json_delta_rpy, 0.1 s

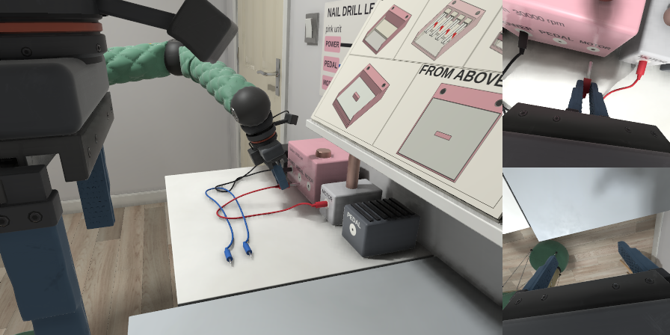R 475 -666 279, 0 0 -100, 0 -100 0, 110. L 801 -126 60, 38 1 -93, 0 -100 -1, 13. Base. Camera 530 -871 411, 23 90 -37, 97 -25 -1

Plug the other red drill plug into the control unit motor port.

{"left": {"position": {"x": 4.8, "y": 0.7, "z": -0.6}, "grip": 0.00}}
